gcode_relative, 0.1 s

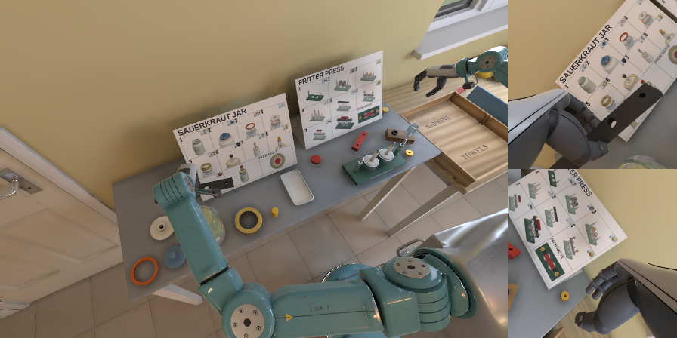R 667 -356 183, 10 -3 -99, 89 45 7, 34, tips 15 22 124, 21 71 126, 4 72 125. L 495 605 210, 4 2 -100, -100 6 -4, 24, tips 14 -25 124, 21 -64 125, 5 -64 125. Base. Camera 105 515 846, 53 -13 -84, -29 -96 -4

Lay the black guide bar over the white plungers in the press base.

T2 G91 G1 X0.0 Y0.0 Z0.0 A0.0 B0.0 C0.0 S9.2
M100 (base) 5.3 -26.2 1.2
